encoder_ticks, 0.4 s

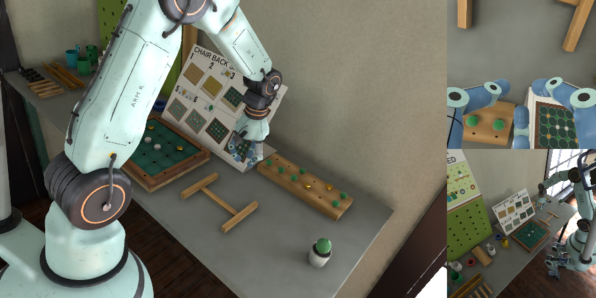R joints 17 14 111 5 45 -80, 405 -125 96, 0 1 -100, 51 86 1, 28, tips 0 -22 147, 19 11 147, -19 11 147. Torso joints 155. Base. Camera -320 -393 678, 73 35 -59, 50 -86 12
2242,2203,3308,2107,2560,1138,28,0,-22,147,19,11,147,-19,11,147,155,0,0,2048

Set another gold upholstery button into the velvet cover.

2342,2295,3161,2120,2620,1049,29,0,-22,147,19,11,147,-19,11,147,155,0,0,2048
